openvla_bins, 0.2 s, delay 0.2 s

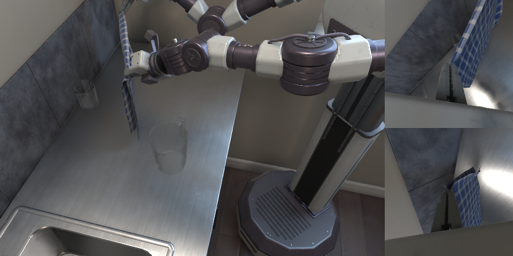R -263 -427 1127, -58 56 58, 79 24 56, 2. L -195 -159 896, -74 7 67, 67 15 73, 2. Camera 869, 0 -64 -76

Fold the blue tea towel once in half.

153 137 146 130 131 125 0 153 136 147 128 132 126 11
